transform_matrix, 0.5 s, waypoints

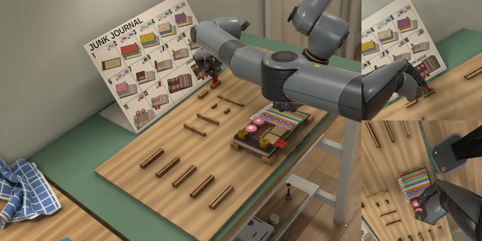R 456 16 930, 82 34 -47, -45 -13 -88, 21, tips 17 28 124, 25 65 125, 6 65 125, -13 40 67. L 722 -129 870, -3 -17 -98, -98 19 0, 0, tips 17 -38 123, 24 -52 125, 6 -52 124, -13 -41 58. Base. Camera 117 865 1581, 49 -63 -61, -84 -52 -14
right matrix: 0.363 -0.450 0.816 0.456 -0.931 -0.134 0.340 0.016 -0.044 -0.883 -0.468 0.930; gripper: 0.021; thumb: 0.017 0.028 0.124; index: 0.025 0.065 0.125; middle: 0.006 0.065 0.125; ring: -0.013 0.040 0.067
left matrix: -0.182 -0.983 -0.034 0.722 -0.967 0.186 -0.172 -0.129 0.175 0.002 -0.984 0.870; gripper: 0.000; thumb: 0.017 -0.038 0.123; index: 0.024 -0.052 0.125; middle: 0.006 -0.052 0.124; ring: -0.013 -0.041 0.058
base: 0.000 0.000 0.000

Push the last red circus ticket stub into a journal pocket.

right matrix: 0.363 -0.450 0.816 0.456 -0.931 -0.134 0.340 0.017 -0.044 -0.883 -0.467 0.930; ring: -0.013 0.040 0.066
left matrix: -0.183 -0.983 -0.034 0.721 -0.967 0.186 -0.172 -0.130 0.175 0.002 -0.984 0.887; thumb: 0.018 -0.047 0.120; index: 0.024 -0.048 0.123; middle: 0.006 -0.048 0.122
